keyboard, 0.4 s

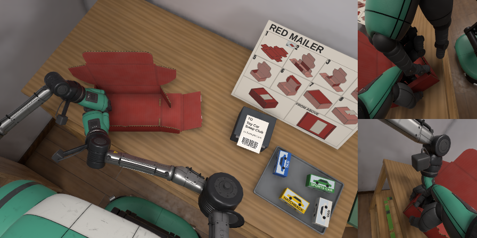R -263 878 288, -14 98 15, -25 -18 95, 15, tips 15 22 124, 17 59 123, 6 43 74, -10 40 66, -22 39 59. L -275 945 362, -19 98 1, -98 -19 -2, 3, tips 15 -36 123, 21 -54 123, 4 -55 123, -13 -56 120, -27 -55 108. Base. Camera 960, 1 94 34, 100 -2 0

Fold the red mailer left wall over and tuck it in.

R> z19 index -1 11 -2 L> x3
